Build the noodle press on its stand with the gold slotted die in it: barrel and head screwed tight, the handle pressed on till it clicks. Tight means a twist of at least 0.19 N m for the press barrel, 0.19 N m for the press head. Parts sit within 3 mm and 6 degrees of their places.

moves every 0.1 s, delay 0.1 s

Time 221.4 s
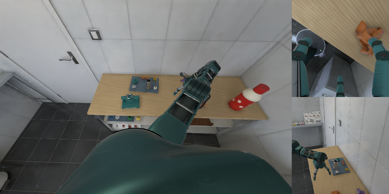C557 R576647359500600501600500509148t500416653i573542653m427542653e551578311

hold
R498496505500502500500t500506500i495497500m505497500
R494490513501506499500t500512500i490494500m510494500e496500505
R489483520501510499500t500511500i490494500m510494500e492503507
R484479525501513500500t500508500i491495500m509495500e490499509
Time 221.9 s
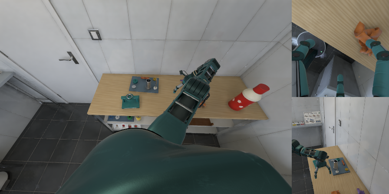C557 R574644363501600501600499503133t500425653i565537653m435537653e550578312

R478479532502513500500t500506500i491495500m509495500
R473483537504513499500t500505500i491495500m509495500
R468486538505513499500t500506500i491495500m509495500
R465490537506512499500t500507500i491495500m509495500
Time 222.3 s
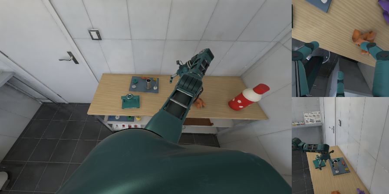C557 R564636378503600505599498483111t500433653i554531653m446531653e545577316

R463491535507511499500t500508500i490494500m510494500
R460492532508510500500t500508500i490494500m510494500
R458493530509510500500t500508500i490494500m510494500
R457493528509509501500t500508500i491495500m509495500
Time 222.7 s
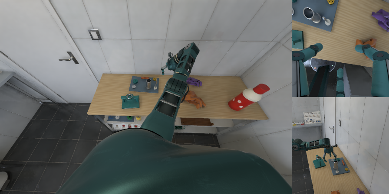C557 R547632393505599514594500467086t500443653i542524653m458524653e534585320

R455494525509508501500t500508500i495497500m505497500
R453494522510507502500t500510500i497498500m503498500
R452495519509506503500t500501499i497498499m503498499
R452495517508505503500t500510498i485491496m515491496
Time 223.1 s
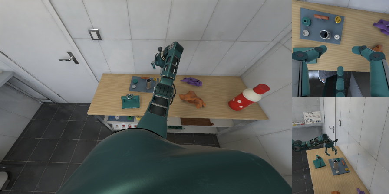C557 R527629404505596527589507456069t500454653i536521653m464521653e522595321

R451496515507504504500t500503500i499500500m501500500
R450496513506503504500t500504501
R450496510505503504500t500501501
R449496507504502505500
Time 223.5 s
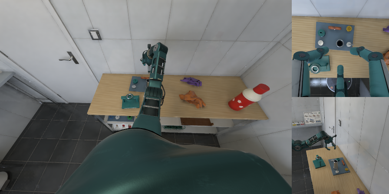C557 R505627411502593536586517452061t500458653i533519652m467519652e511601321

R449497504502501505500
R448496503501501504500
R448496500501501504500
R448496498500500504500
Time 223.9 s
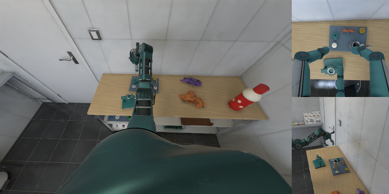C557 R482625413497592538583524450063t500460653i534520653m466520653e500603321

R449497495500499503500
R449497492500498503500
R449497490499497503500
R450497488499497503500
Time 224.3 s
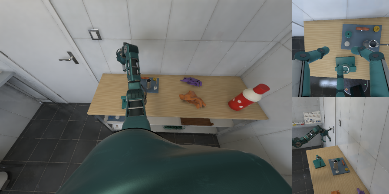C557 R459624410491592538583528451063t500460653i534520653m466520653e488603320

R451497485499496503500
R452498482499496503500
R452498480499495502500
R453498478499495501500
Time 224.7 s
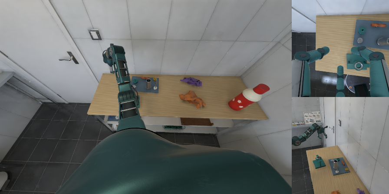C557 R437623403485592535584530456063t500460653i534520653m466520653e478604318

R454497475499494501500
R456498472499494501500
R458498470499493500500
R460499468499493500500
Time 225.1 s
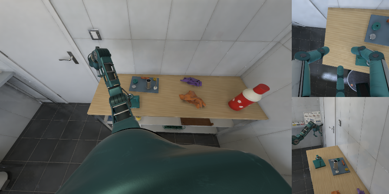C557 R417622391482593533588530463063t500460653i534520653m466520653e468605314

R463501466499493500500
R466503465500492500500
R473504471500493500500
R482506479499495500500
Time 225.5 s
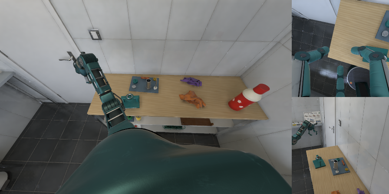C557 R401622376478593530592530473063t500460653i534520653m466520653e460608308

R490504488
R497502495500499501500
hold
hold
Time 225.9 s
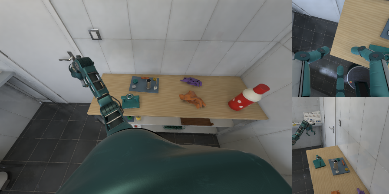C557 R397624372477593529592530476063t500460653i534520653m466520653e458610304

hold
B500500497
B500500491
B500500481
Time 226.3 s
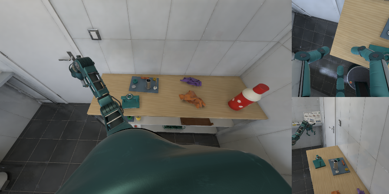C557 R397624372477593529592530476063t500460653i534520653m466520653e458610304

B501500471
B501500462
R501500502 B501500455
B500500447
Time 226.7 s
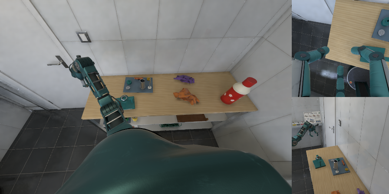C557 R397624372477593529592530476063t500460653i534520653m466520653e457610304

R501500500 B501500441
B501500434
R501500500 B501500430
R501500501 B501500425
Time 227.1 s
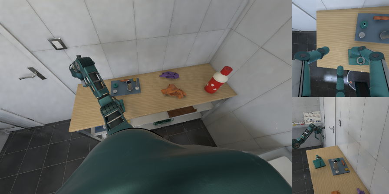C557 R398624372477593529592530476063t500460653i534520653m466520653e457610303

B501500423
B501500421
B501500420
B502500419
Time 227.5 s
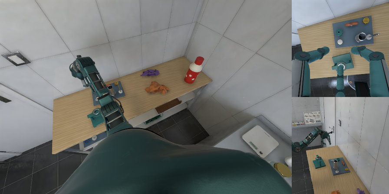C557 R398624372477593529592530476063t500460653i534520653m466520653e456610303

B502500421
B501500423
B501500427
B501500432
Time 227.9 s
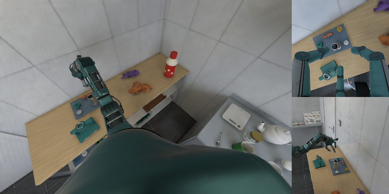C557 R398624372477593529592530476063t500460653i534520653m466520653e457610303

B501500438
B501500444
B501500452
B500500460
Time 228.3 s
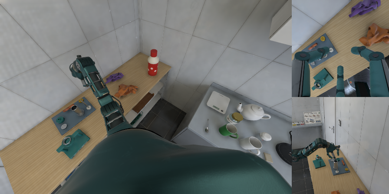C557 R398624372477593529592531476063t500460653i534520653m466520653e457610304

R499500499 B500500468
B501500476
B501500486
R498500499
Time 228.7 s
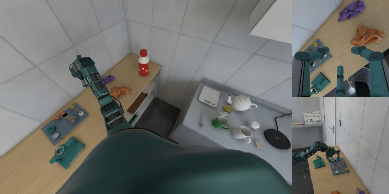C557 R397624372477593529592531476063t500460653i534520653m466520653e458610304

B508500500
B521500501
B535500501
B546500501
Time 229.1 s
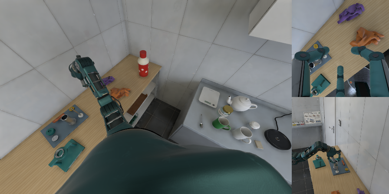C556 R397623373476593530592531476063t500460653i534520653m466520653e458611305

B555500500
B559500500
B560500500
B556500501
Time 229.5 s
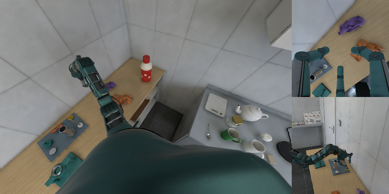C557 R397624372477593529592530476063t500460653i534520653m466520653e460610300

B550500501
B540500500
B529500500
B515500500
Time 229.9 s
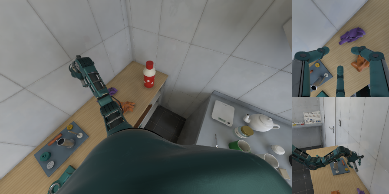C557 R397624371477593529592530476063t500460653i534520653m466520653e459610302

B504500504
B499500516
B499500532
R498500499 B500500546
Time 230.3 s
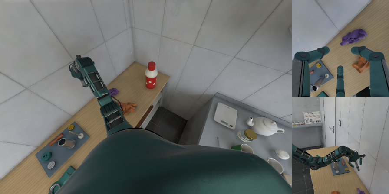C557 R397624372477593529592531476063t500460653i534520653m466520653e459610306

B501500557
B502500565
R499500499 B501500570
B501500571
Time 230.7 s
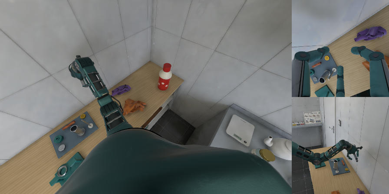C557 R397624372477593529592530476063t500460653i534520653m466520653e461610305

B501500568
B501500561
B501500552
R501501502 B501500540
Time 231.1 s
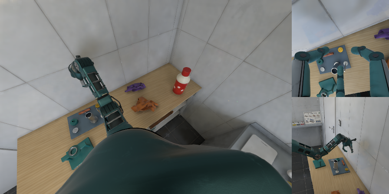C557 R397624372477593529592530476063t500460653i534520653m466520653e460610305

B500500525
R502499501 B500500510
R503499501
hold
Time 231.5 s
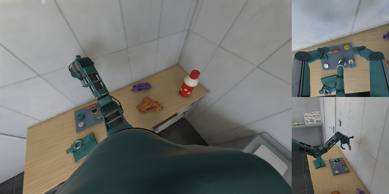C557 R397624372477593529592530476063t500460653i534520653m466520653e459610305

hold
hold
hold
hold
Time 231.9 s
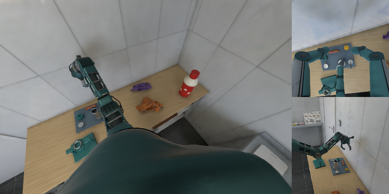C557 R397624372477593529592531476063t500460653i534520653m466520653e458610304

hold
hold
hold
R500501500
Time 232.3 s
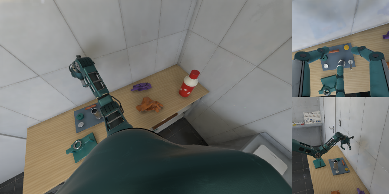C557 R397624372477593529592531476063t500460653i534520653m466520653e458610305

R500504500e500504500
R500509500e500510500
R500514500e500515500
R500518500e500518500
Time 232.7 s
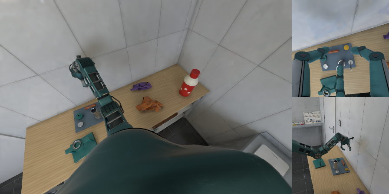C557 R397624372477593529592531476063t500460653i534520653m466520653e459610305

R500522500e500521499
R500526500e501523498
R500524500e501521499
R500520500e500520500
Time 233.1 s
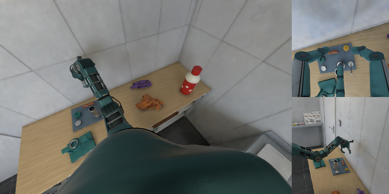C557 R397626372477593529592530476063t500460653i534520653m466520653e459610304

R500519500e500520500
R500520500e500520500
R500519500e500520500
R500520500e500520500
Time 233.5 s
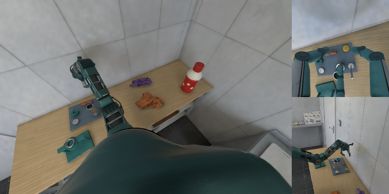C557 R397626372477593529592531476063t500460653i534520653m466520653e459610304

R500519500e500519500
R500518500e500519500
R500519500e500520500
R500520500e500520500
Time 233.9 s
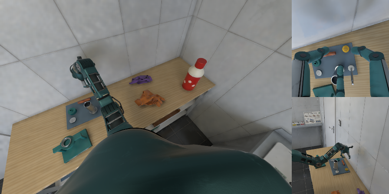C557 R397626372477593529592531476063t500460653i534520653m466520653e459610304

R500519500e500519500
R500519500e500519500
R500519500e500519500
R500519500e500520500
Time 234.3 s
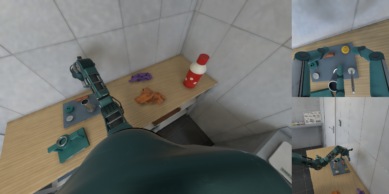C557 R397626372477593529592531476063t500460653i534520653m466520653e459610304

R500520500e500521500
R500521500e500521500
R500521500e500521500
R500520500e500521500
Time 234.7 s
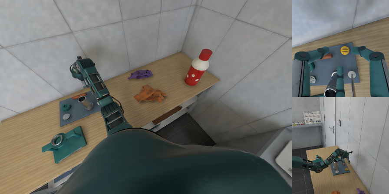C557 R397626372477593529592531476063t500460653i534520653m466520653e459610304

R500520500e500521500
R500519500e500520500
R501516500e500518501
R501511500e499514502
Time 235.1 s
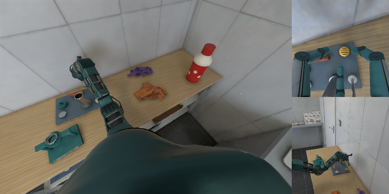C557 R397625372477593529592531476063t500460653i534520653m466520653e459610304

R500506500e499508501
hold
hold
hold
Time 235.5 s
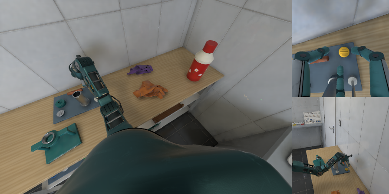C557 R397624372477593529592531476063t500460653i534520653m466520653e458610305

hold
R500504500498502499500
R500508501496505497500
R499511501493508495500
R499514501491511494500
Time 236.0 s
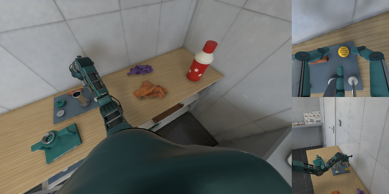C557 R397626372480594527592528472063t500460653i534520653m466520653e458609305

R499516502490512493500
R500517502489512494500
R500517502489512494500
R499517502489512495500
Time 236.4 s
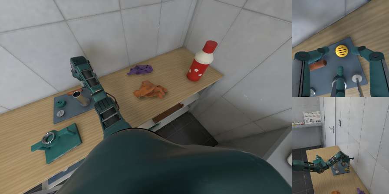C557 R398633373493599514587513453063t500460653i534520653m466520653e453603307

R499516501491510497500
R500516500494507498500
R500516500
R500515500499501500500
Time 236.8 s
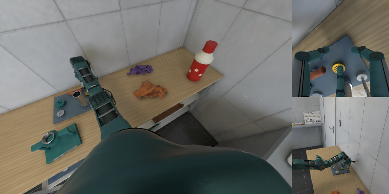C557 R398640373500600500580501440063t500460653i534520653m466520653e451595310

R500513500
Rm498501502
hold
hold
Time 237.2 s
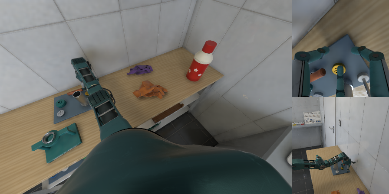C557 R397642373499600499579500439062t500460653i534520653m467519651e450594311

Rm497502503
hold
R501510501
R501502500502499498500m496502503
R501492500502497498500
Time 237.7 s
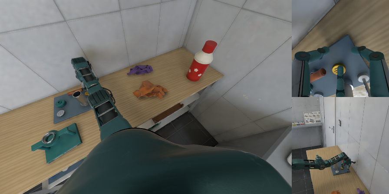C557 R397641373499600499579500439062t500460653i534520653m466519651e450593311

R500484499501491499500m496502502
R500478498501486500500m500500499
R500478495501483501500m502499499
R499480493500482500500m502499499
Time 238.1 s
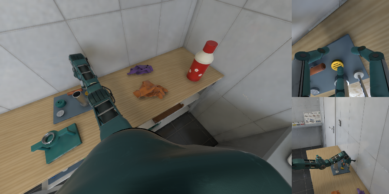C557 R398636372500600500586500449065t500460653i534520653m463521654e451592311

R497483491500481500500
R497485488500482500500
R497489485499482500500
R497494483499482500500
